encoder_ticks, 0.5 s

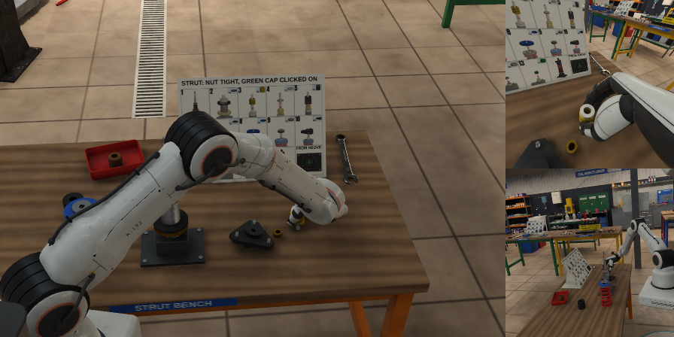R joints 46 54 84 68 36 -81, 669 -399 729, 24 39 -89, 85 -52 0, 37, tips 21 36 177, 34 95 178, 9 94 178, -14 57 94, -30 55 84. Torso joints 465. Base. Camera -550 -407 1861, 77 9 -63, 13 -99 2
2576,2663,3002,2823,2463,1130,37,21,36,177,34,95,178,9,94,178,-14,57,94,-30,55,84,465,0,0,2048

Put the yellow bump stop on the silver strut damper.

2576,2663,3002,2823,2463,1130,18,21,42,175,33,90,177,9,87,177,-14,57,93,-30,55,84,465,0,0,2048
